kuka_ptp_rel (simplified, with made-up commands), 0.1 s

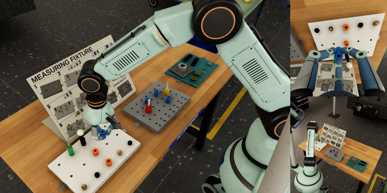R joints -35 30 92 -5 52 -16, 430 311 970, 0 1 -100, 58 81 1, 16, tips 0 -16 147, 14 8 147, -14 9 146. Torso joints 281. Base. Camera 4 610 1619, 45 -57 -69, -78 -63 1

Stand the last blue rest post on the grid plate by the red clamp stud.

PTP_REL {A1 2.11, A2 -2.01, A3 3.13, A4 0.35, A5 -1.23, A6 -2.78}
GRIP(1.9)
